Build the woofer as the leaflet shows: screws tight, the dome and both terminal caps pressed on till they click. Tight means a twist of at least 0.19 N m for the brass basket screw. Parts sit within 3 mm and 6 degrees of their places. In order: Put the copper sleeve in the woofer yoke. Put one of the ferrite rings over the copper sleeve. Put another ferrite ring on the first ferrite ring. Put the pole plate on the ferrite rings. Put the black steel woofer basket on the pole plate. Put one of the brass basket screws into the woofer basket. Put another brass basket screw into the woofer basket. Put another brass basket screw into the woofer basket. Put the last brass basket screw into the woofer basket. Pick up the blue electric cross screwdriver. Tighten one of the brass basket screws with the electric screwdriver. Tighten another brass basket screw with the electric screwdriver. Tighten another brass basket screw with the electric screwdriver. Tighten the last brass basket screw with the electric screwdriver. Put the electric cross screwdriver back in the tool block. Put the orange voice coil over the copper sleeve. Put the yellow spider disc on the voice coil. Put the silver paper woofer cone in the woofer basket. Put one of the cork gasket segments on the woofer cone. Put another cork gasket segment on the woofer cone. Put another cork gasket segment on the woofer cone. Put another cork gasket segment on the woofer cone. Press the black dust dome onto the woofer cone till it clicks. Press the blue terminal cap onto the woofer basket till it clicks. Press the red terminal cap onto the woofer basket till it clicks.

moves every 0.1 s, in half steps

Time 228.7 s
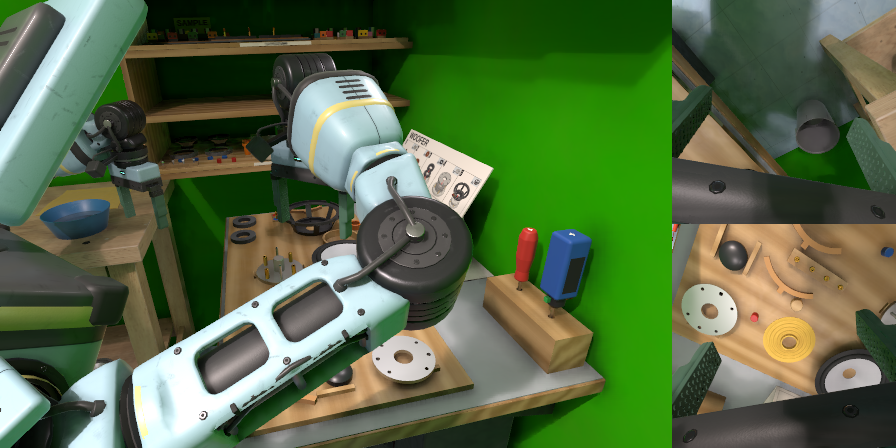C525 R487563391501600500417501555110e513542327 L392581448500600500417500555110e322560445

hold
R500496500 L500496500
R500484500e498482497 L500484500e502486499
R499468498e497466495 L500466500e501470497
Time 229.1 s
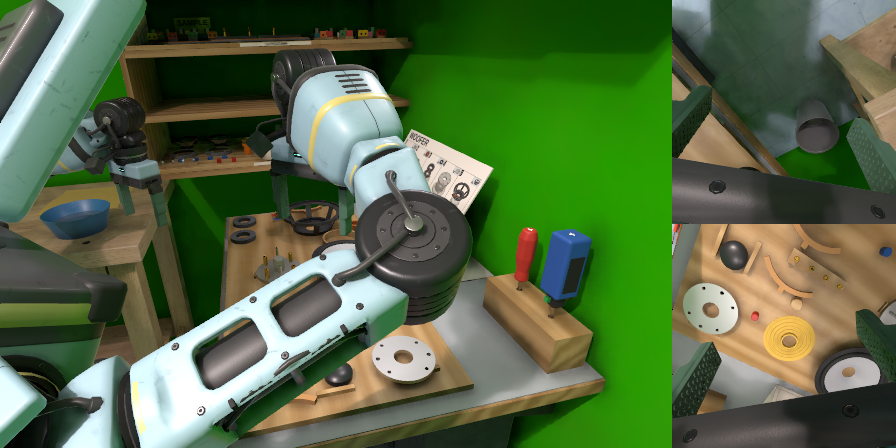C525 R487560391501600500417501555110e513540327 L392579448500600500417500555110e322559445

R499454498502500499500e495456496 L500454500502500499500e499458496
R499446498e492452498 L499446498e501452494
R500450500e492456498 L499452498e501456494
R500456500e494462499 L500458500e502462496
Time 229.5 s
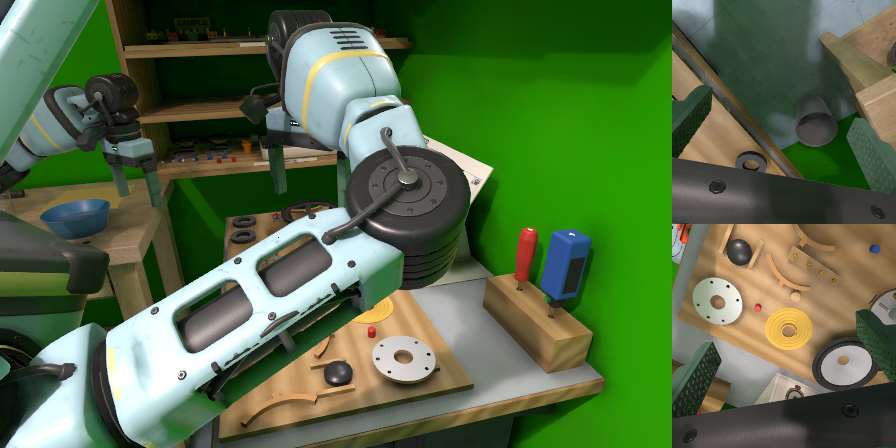C525 R487549391501600500417501555110e512530327 L392568447500600501417500555110e322549444

R500460500e495460496 L501460502e501460494
R500456500502500499500e493456497 L500454500502500499500e500456493
R499456498e493456497 L499456498e498456494
R499458498e492458496 L500460500e500458493
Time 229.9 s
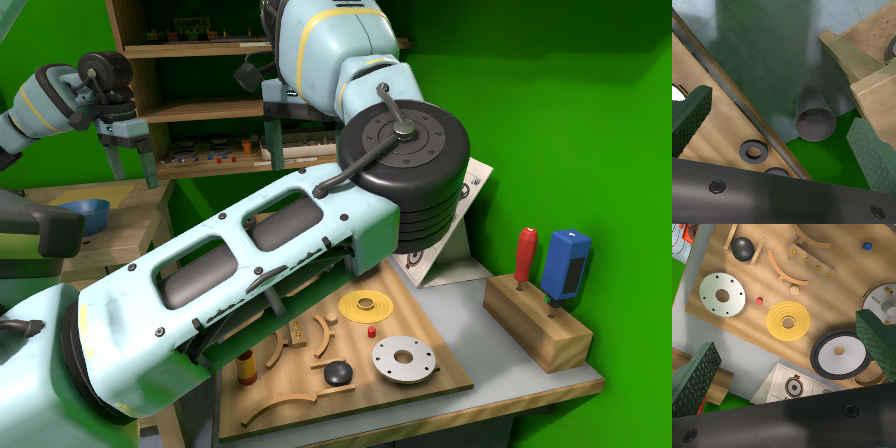C525 R487539390502600501417501555110e510521326 L392558447501600501417500555110e322540443

R500464500e493464497 L500464500e500464493
R501464502e493462497 L500464500e500464493
R501464502e491462497 L501462502e500462490
R501474502498500501500e492466496 L500474500498500501500e499464488
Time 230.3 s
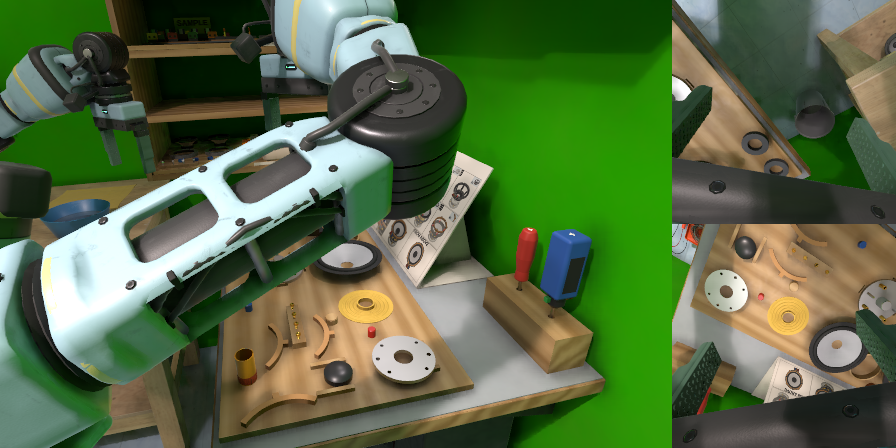C525 R487531391501600501417501555110e509513325 L392550447500600501417500555110e322531441

R501486502e494472495 L501486502e498470489
R502502503498500501500 L501502502498500501500
R501508502
hold
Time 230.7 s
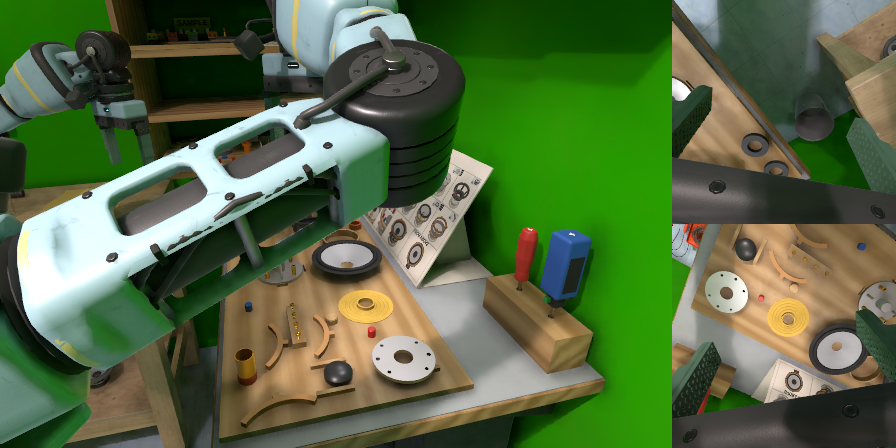C525 R487532391500600499417501555110e508510325 L392550448499600500417500555110e322528439

L500494500
hold
R500498500 B501500499
B505503492
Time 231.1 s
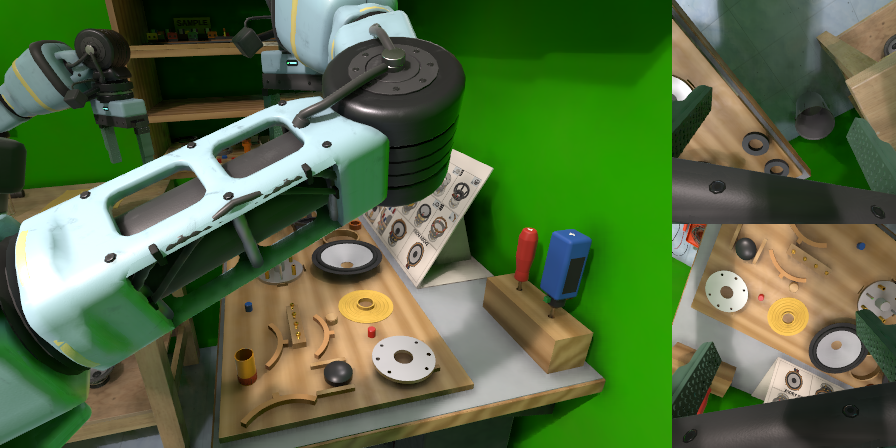C525 R488531391501600500417501555110e508510325 L393550448500600500417500556110e322528440

B513507479
B522511464
B530514451
B537517441
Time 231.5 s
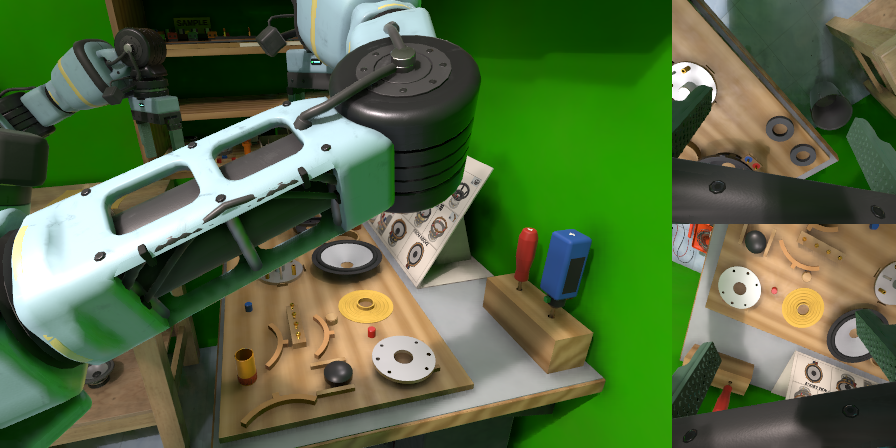C525 R498531389501600500424501565110e510510321 L410550456500600500424500565110e336528454

B541519434
B544520429
B546520426
B546520427
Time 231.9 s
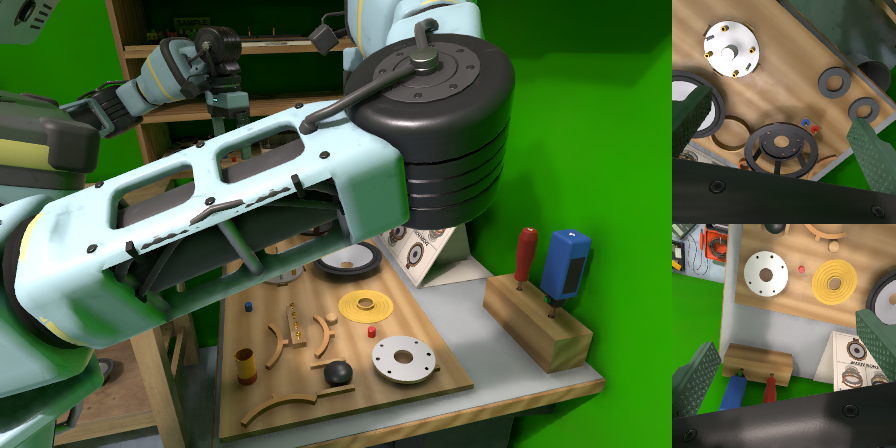C525 R513531383501600500438501578110e513510314 L440550466500600500438500578110e371528480

B543519431
B538517438
B532514448
B524512460
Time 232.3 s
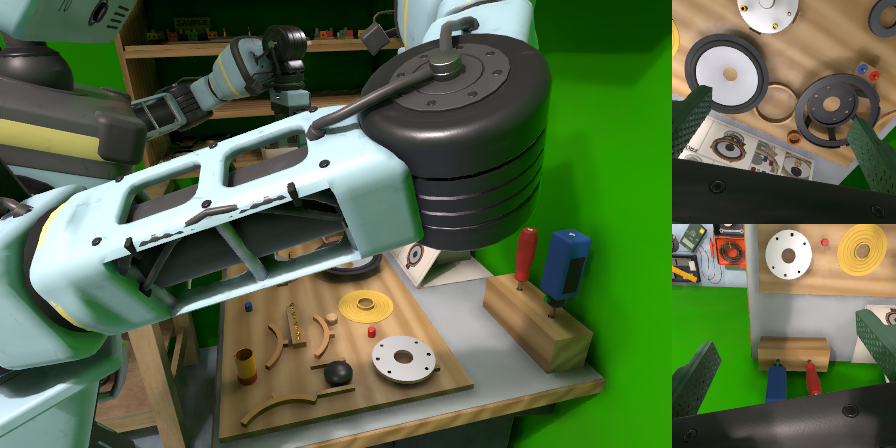C525 R530531374500600499455501589110e514510306 L475550470499600500455500589110e407528496

B516508472
B508504486
hold
hold
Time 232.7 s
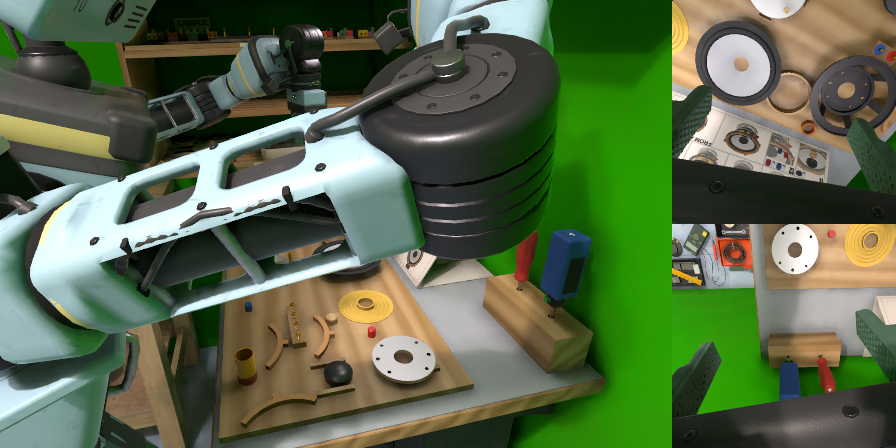C525 R532531371500600499458501591110e514510304 L481550469500600500458500591110e417528500

hold
hold
hold
hold
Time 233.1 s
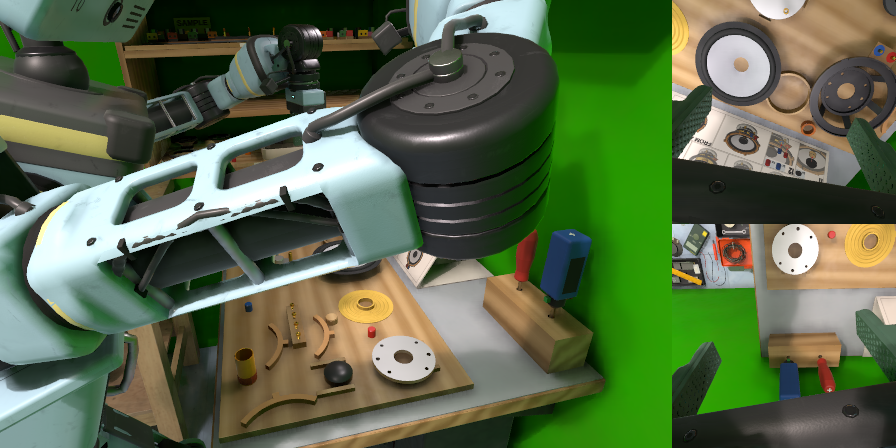C525 R532531371500600499458501591110e514510304 L481550469500600500458500591110e417528499

hold
L509518513500480500460e492492503
L520538530500458500460e486484505
L527550542500442500460e486482505
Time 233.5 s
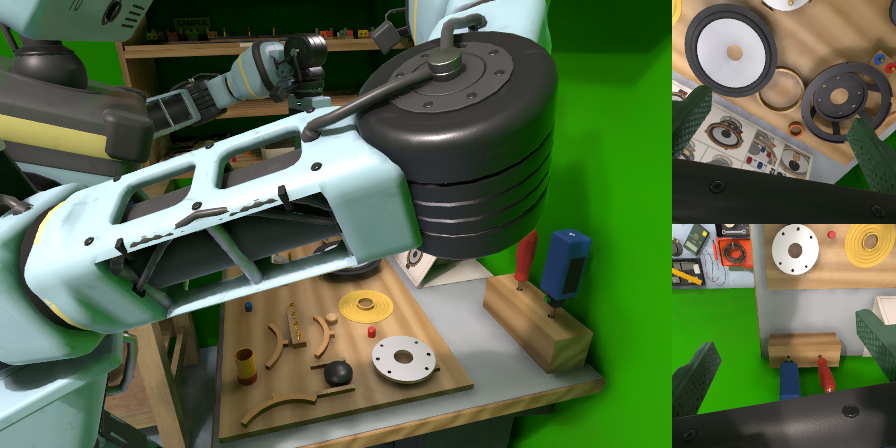C525 R532531371501600499458501591110e514510304 L484555473499600500441499580110e416526500

L530556547500432500500e492488503
L534560549499428498500e498504501
L534560549499428498500
L534562549500428500460
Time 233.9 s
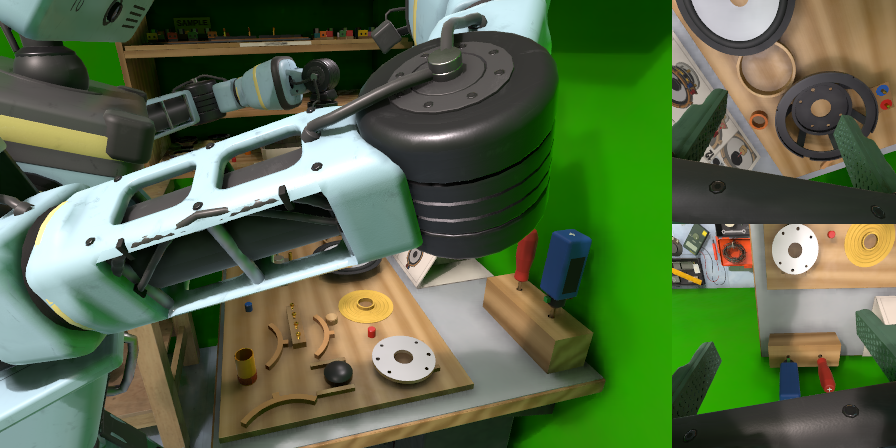C525 R532531371501600500458501591110e514510304 L491568484499600499407500538080e416527500

L534562549502428499461
L534560549502430499500
L534560549502430499500
L534562549502428499500
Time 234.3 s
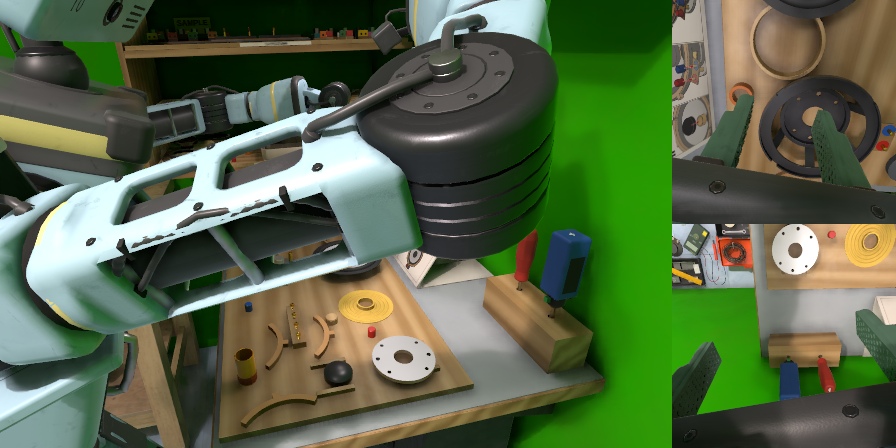C525 R532531371501600499458501591110e514510304 L498582495499600500401499485048e420532498

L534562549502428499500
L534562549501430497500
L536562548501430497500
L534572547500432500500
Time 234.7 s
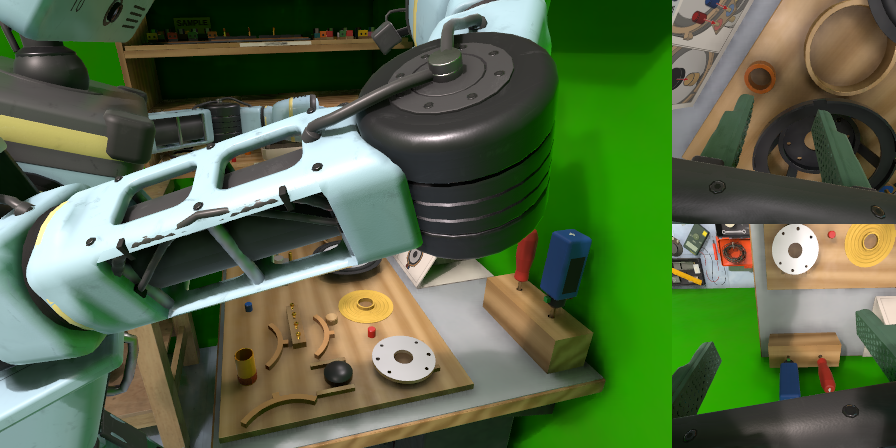C525 R532531371501600499458501591110e514510304 L506596506500600500423500436048e428538494

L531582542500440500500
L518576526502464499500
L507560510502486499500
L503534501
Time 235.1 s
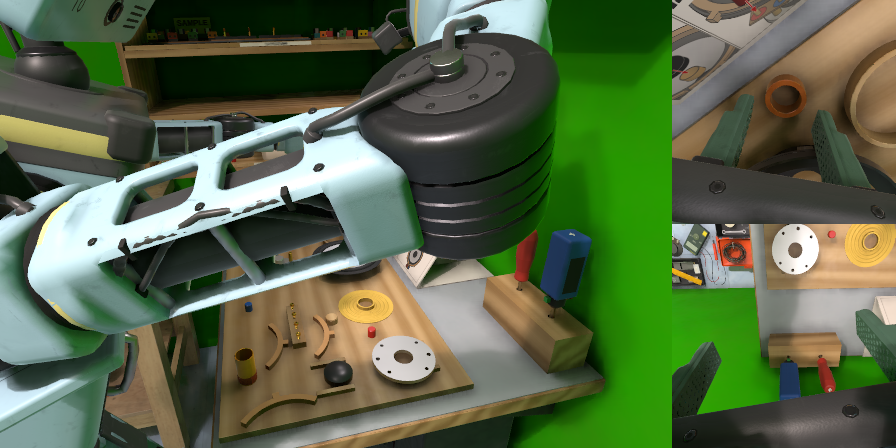C525 R532531371501600499458501591110e514510304 L509611510499600500440499420048e435545487

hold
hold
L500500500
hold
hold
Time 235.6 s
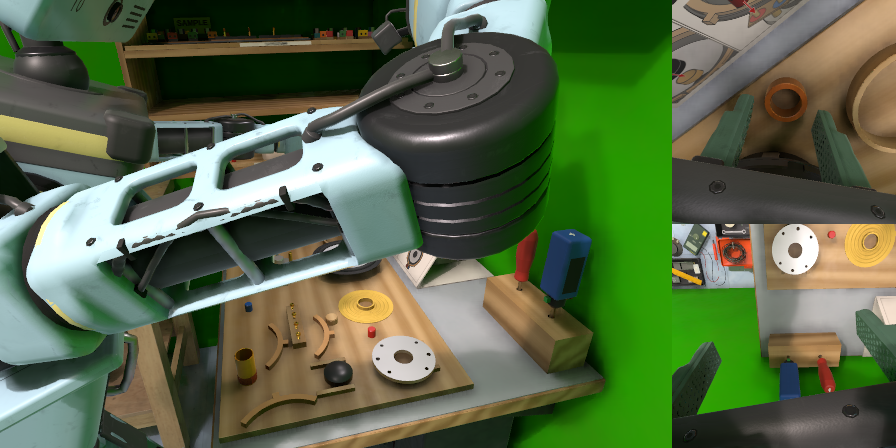C525 R532531371500600499458501591110e514510304 L509611510500600500440500420048e436546486

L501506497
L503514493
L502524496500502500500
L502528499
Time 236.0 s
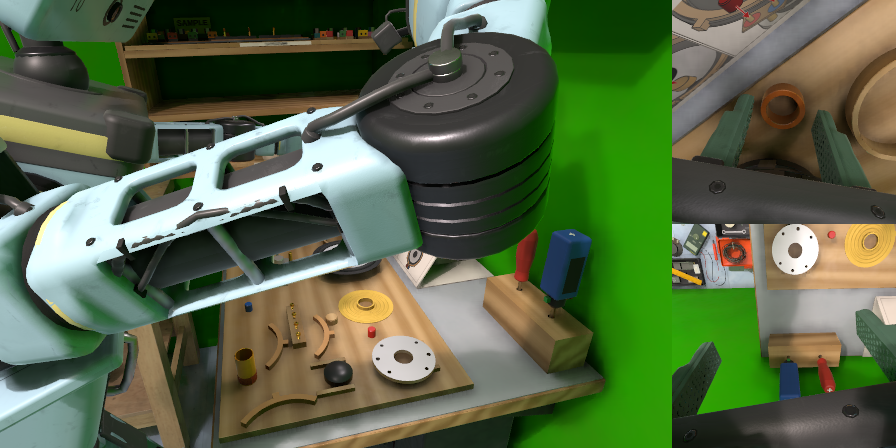C525 R532531371500600499458501591110e514510304 L509614509500600500439500420048e436548486

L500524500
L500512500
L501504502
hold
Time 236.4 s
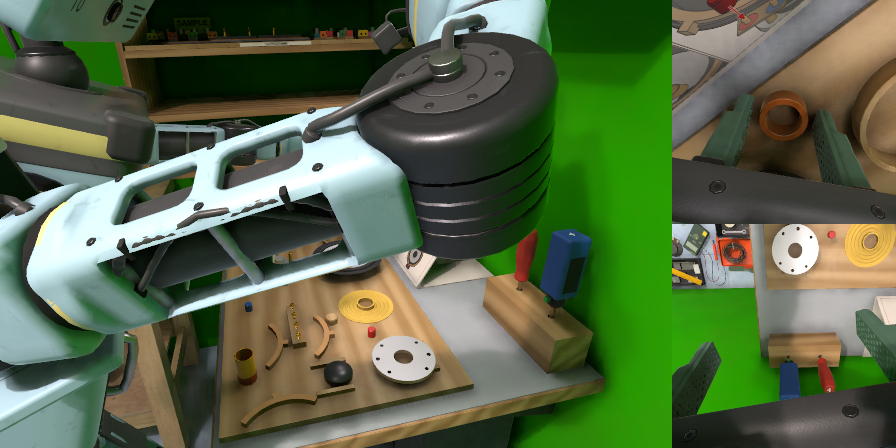C525 R532531371500600499458501591110e514510304 L509617510500600500439500421048e437549485

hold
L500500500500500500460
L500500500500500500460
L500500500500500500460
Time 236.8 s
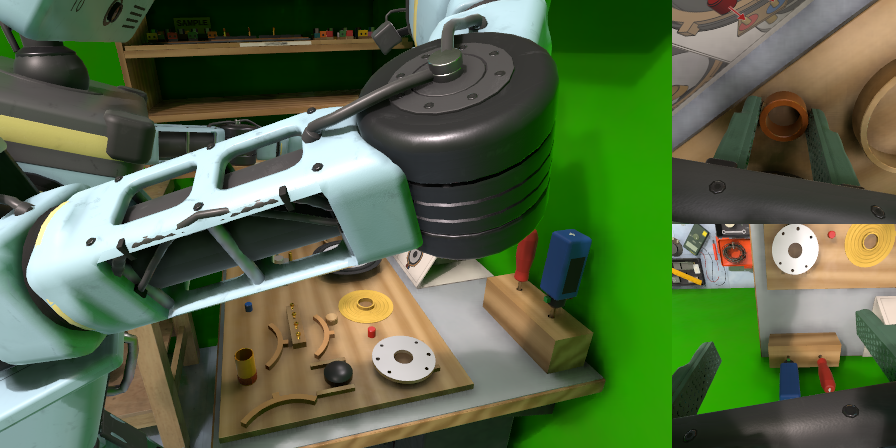C525 R532531371500600499458501591110e514510304 L509617509500600500439500421036e437549484

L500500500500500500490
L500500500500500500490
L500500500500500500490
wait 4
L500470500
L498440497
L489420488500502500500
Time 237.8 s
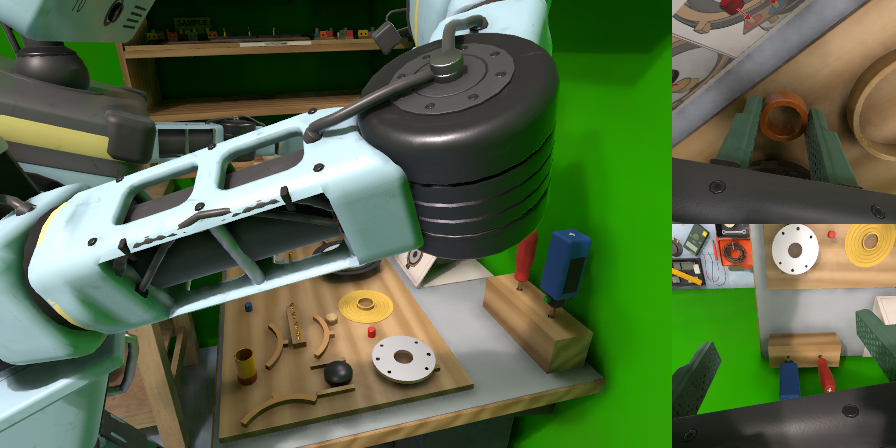C525 R532531371500600499458501591110e514510304 L509611509500600500439500421035e436546487

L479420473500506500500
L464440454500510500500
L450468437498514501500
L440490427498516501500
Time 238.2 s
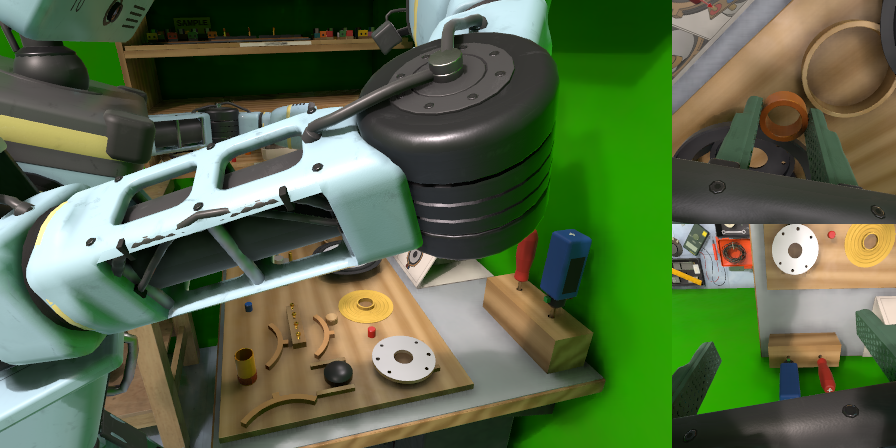C525 R532531371500600500458501591110e514510304 L502598500500600501434501425035e424541496

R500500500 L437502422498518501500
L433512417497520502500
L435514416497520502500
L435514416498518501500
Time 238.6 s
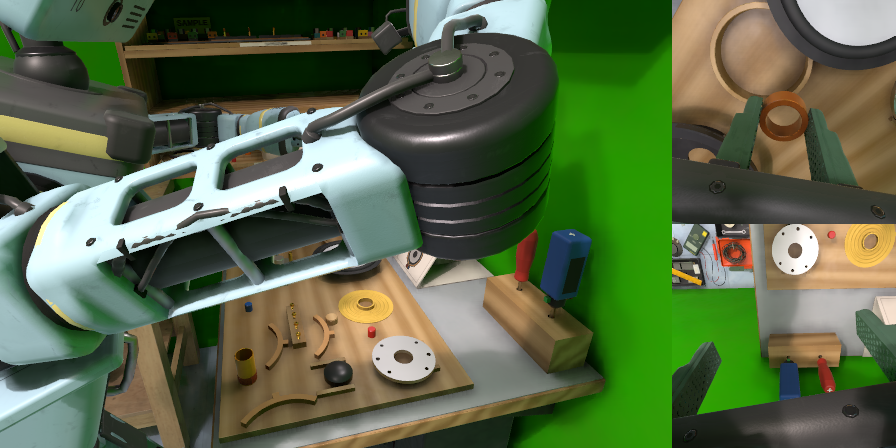C525 R532531371500600500458501591110e514510304 L489600484500600501424501435035e412542501

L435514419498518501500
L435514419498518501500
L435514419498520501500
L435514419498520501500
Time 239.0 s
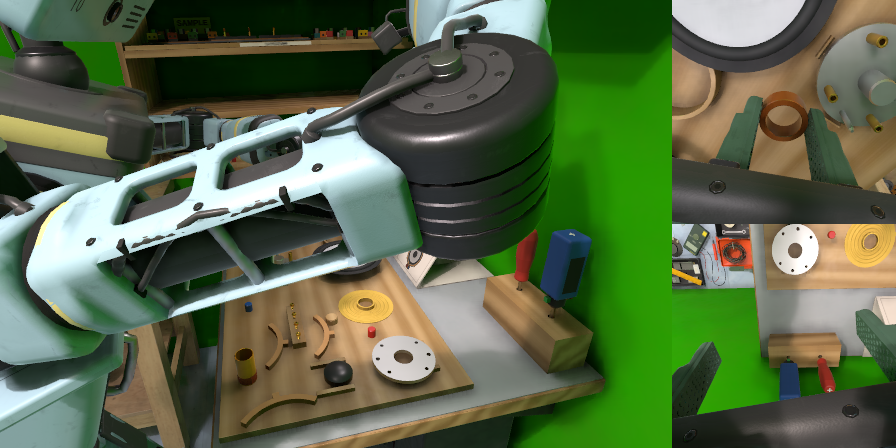C525 R532531371500600500458501591110e514510304 L475602466501600501415501447035e406544503

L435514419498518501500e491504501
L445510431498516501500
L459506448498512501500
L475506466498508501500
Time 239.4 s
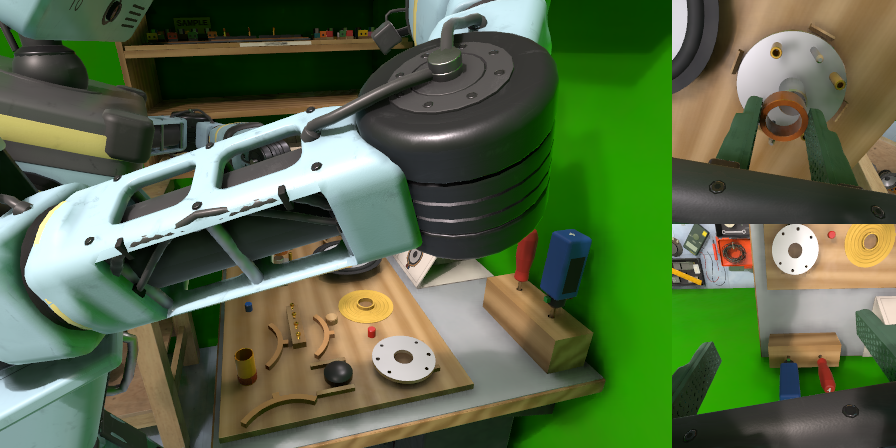C525 R532531371500600500458501591110e514510304 L463605452500600500410500457035e404545503

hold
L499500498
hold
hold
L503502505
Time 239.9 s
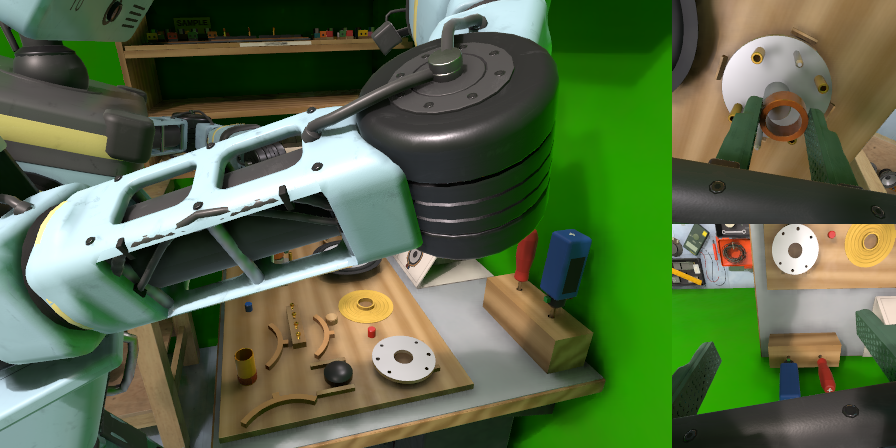C525 R532531371500600499458501591110e514510304 L462605450500600500409500459035e405546503

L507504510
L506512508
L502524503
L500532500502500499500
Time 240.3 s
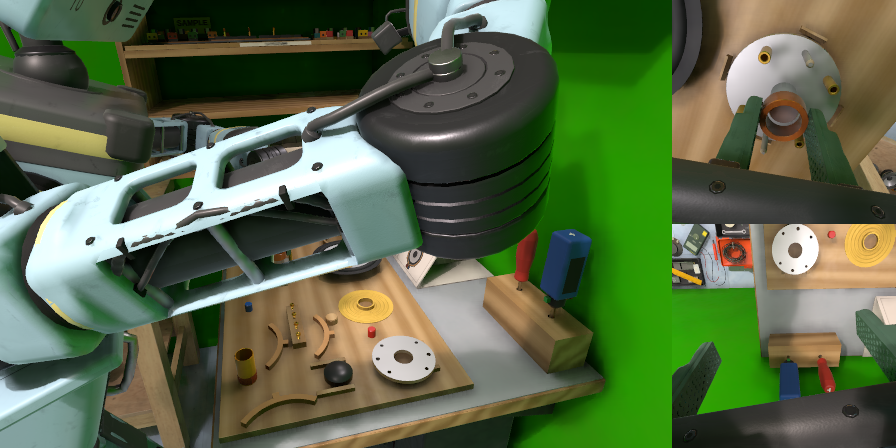C525 R532531371501600499458501591110e514510304 L463608451500600500409500458035e404547503

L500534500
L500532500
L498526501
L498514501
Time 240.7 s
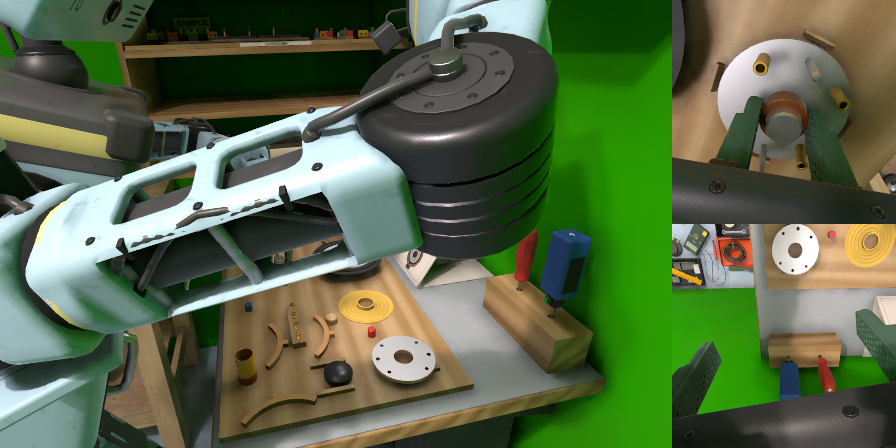C525 R532531371500600499458501591110e514510304 L462615451501600501409501458035e404550503

L500504500
hold
hold
L500500500500500500515
L500500500500500500507
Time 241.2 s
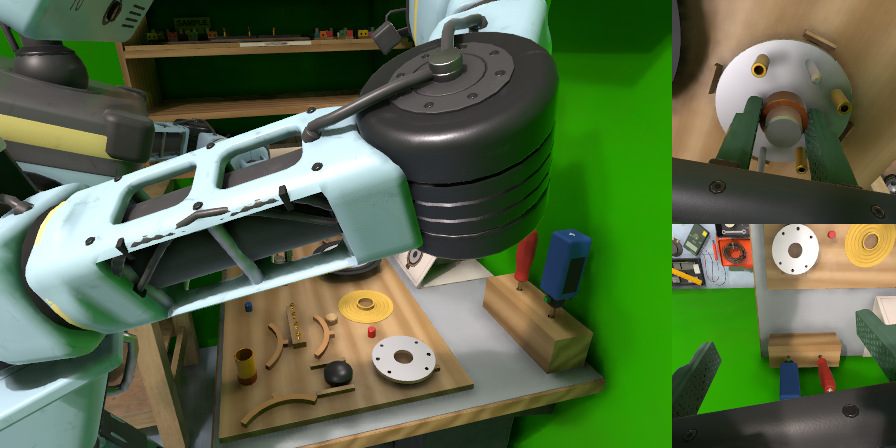C525 R532531371500600499458501591110e514510304 L462616451501600501409501458039e404550503

hold
L500500500
L500492500
L500468500
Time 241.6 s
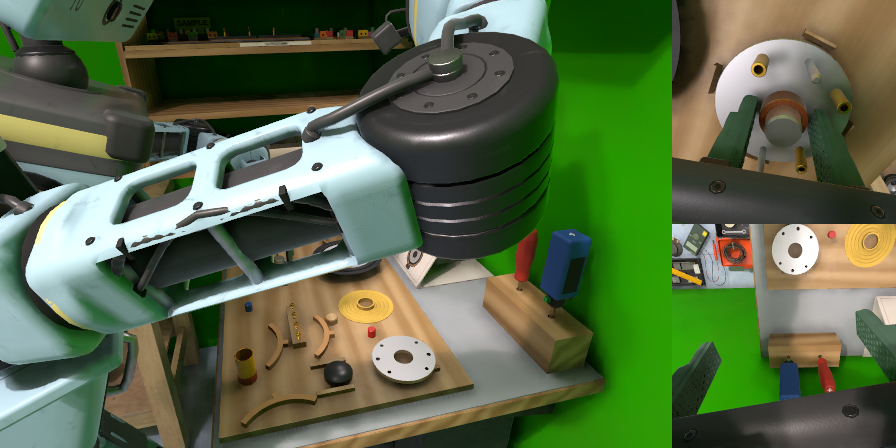C525 R532531371500600499458501591110e514510304 L462615451501600501409501458042e404550503

L497446509500500500540
L482446537
L466458564
L455474579498498501500
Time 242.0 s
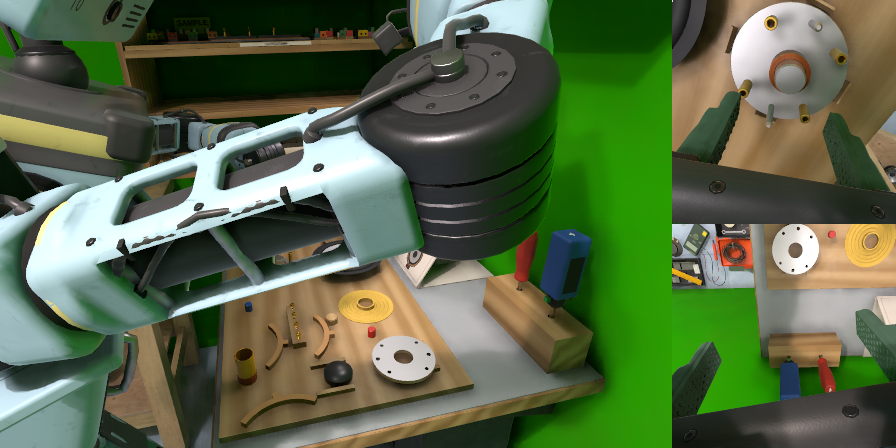C525 R532531371500600500458501591110e514510304 L459604459501600501409501458075e396544506

L454484585e411470512
L455490587500498500500
L456490588
L455490589501496502500
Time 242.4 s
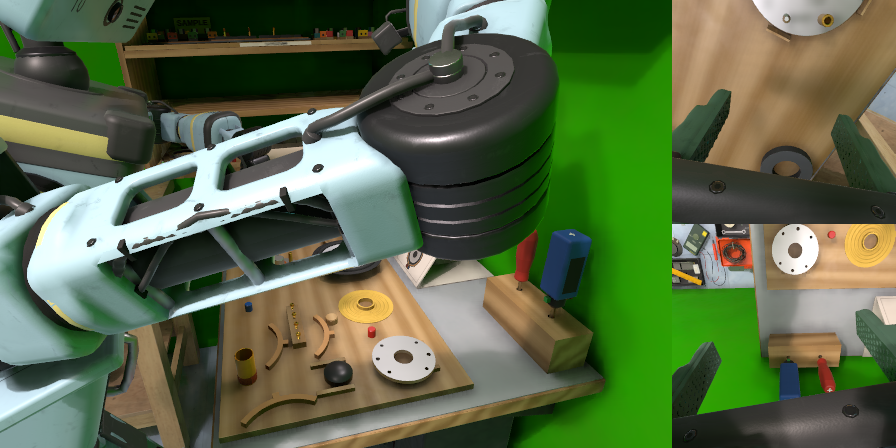C525 R532531371500600500458501591110e514510304 L449601478501600500410501457082e376539507

L453490588
L453490588
L455490589500498500500
L455490589
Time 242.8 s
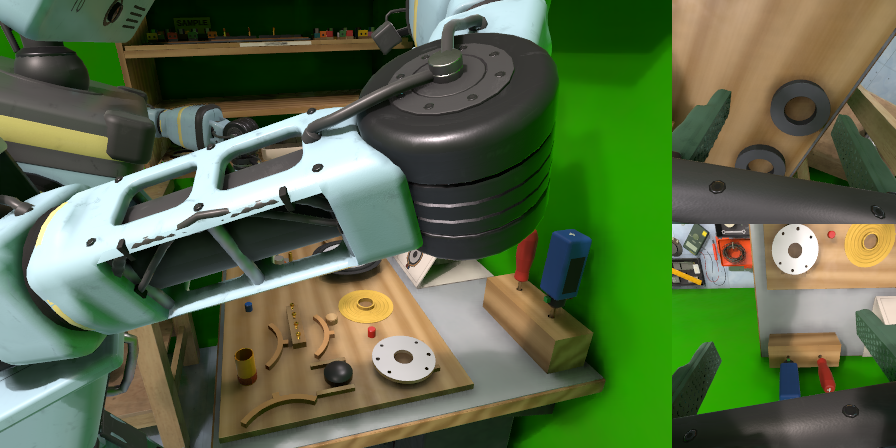C525 R532531371500600500458501591110e514510304 L438599497500600500411500455082e361536505

L455492589502498499500
L455498589
L457512583501498502500
L466542564501496502500
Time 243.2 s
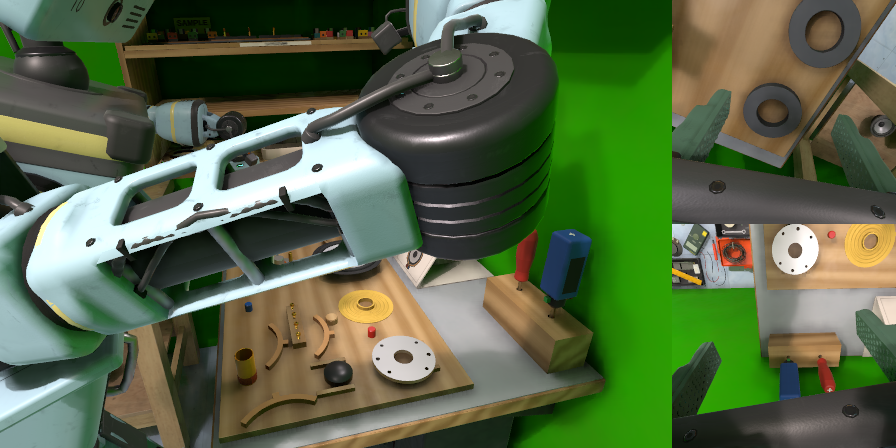C525 R532531371501600500458501591110e514510304 L429599516500600500411500454082e352534502

L479562544
L488564521
L496548505
L500526500
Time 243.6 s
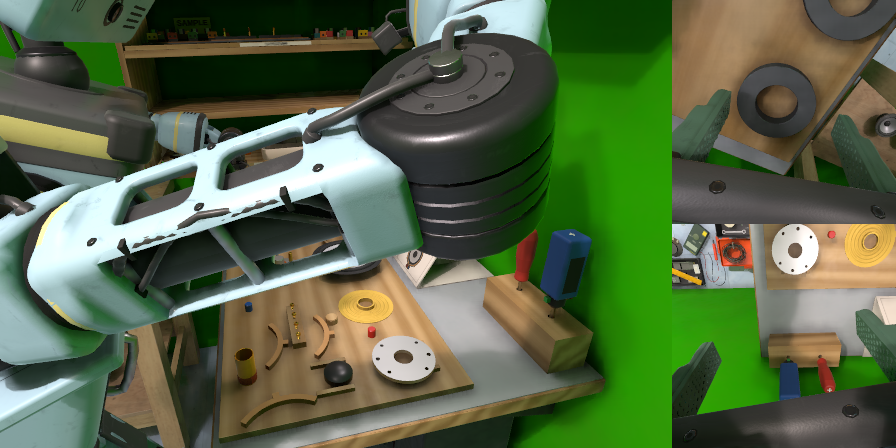C525 R532531371500600499458501591110e514510304 L425612522500600500412500453082e353536502

hold
hold
L503504505
L505510511
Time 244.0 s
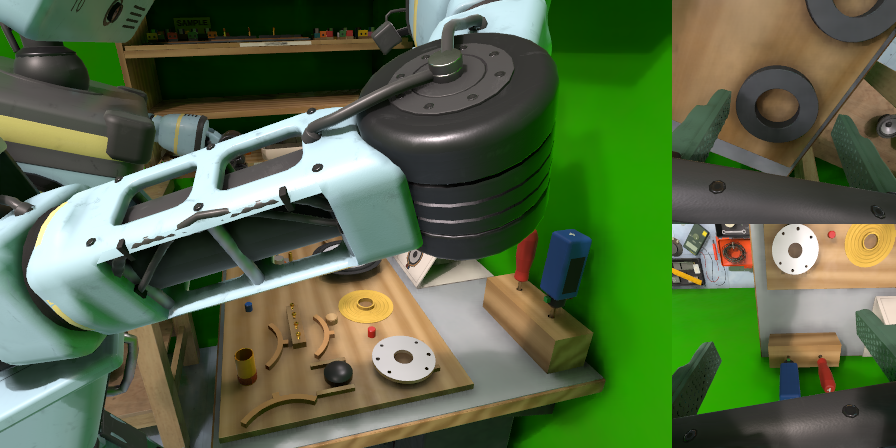C525 R532531371501600500458501591110e514510304 L426613523500600500412500453082e353536503

L503520508
L499526503
L500520500
L500510500
